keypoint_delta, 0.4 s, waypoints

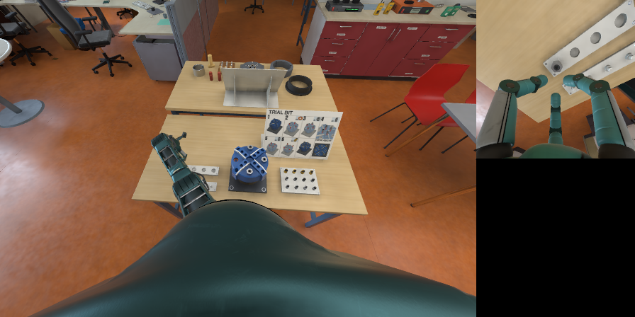R -331 743 460, 0 100 0, 35 0 -94, 31, tips 0 -24 152, 20 12 152, -21 12 152. Camera 875, 0 85 53, 100 0 0

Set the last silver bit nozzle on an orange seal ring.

R500567500501500496498500504t500500500i500500500m500500500
